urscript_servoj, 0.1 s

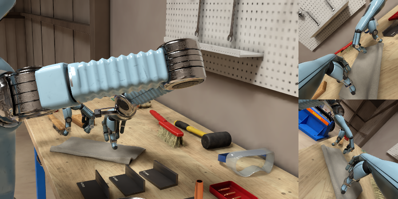R joints 86 89 -99 127 54 -20 42, 482 -162 69, 0 0 -100, 78 63 -1, 62, tips 16 50 128, 25 128 127, 7 128 127, -11 129 122, -27 131 106. L joints 38 23 -20 116 36 -85 9, 526 0 70, 0 1 -100, -78 63 0, 62, tips 16 -49 128, 25 -128 127, 7 -128 127, -11 -129 122, -28 -132 106. Torso joints 401. Camera -568 -681 498, 91 34 -24, 36 -93 2
servoj([1.5090, 1.5589, -1.7336, 2.2124, 0.9442, -0.3552, 0.7390]) # right
rq_move(110) # right
set_thumb([0.016, 0.050, 0.128]) # right
set_index([0.025, 0.128, 0.127]) # right
set_middle([0.007, 0.128, 0.127]) # right
set_ring([-0.011, 0.129, 0.122]) # right
set_little([-0.027, 0.131, 0.106]) # right
servoj([0.6674, 0.3958, -0.3489, 2.0307, 0.6239, -1.4834, 0.1600]) # left
rq_move(109) # left
set_thumb([0.016, -0.049, 0.128]) # left
set_index([0.025, -0.128, 0.127]) # left
set_middle([0.007, -0.128, 0.127]) # left
set_ring([-0.011, -0.129, 0.122]) # left
set_little([-0.028, -0.132, 0.106]) # left
set_torso([0.401])

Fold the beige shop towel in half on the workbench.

servoj([1.6995, 1.5105, -1.9676, 2.1301, 1.4090, -0.1902, 0.2136]) # right
rq_move(109) # right
set_thumb([0.016, 0.049, 0.128]) # right
servoj([0.7094, 0.4170, -0.3395, 1.9242, 0.7781, -1.4131, -0.0050]) # left
rq_move(108) # left
set_thumb([0.016, -0.050, 0.128]) # left
set_little([-0.027, -0.132, 0.106]) # left
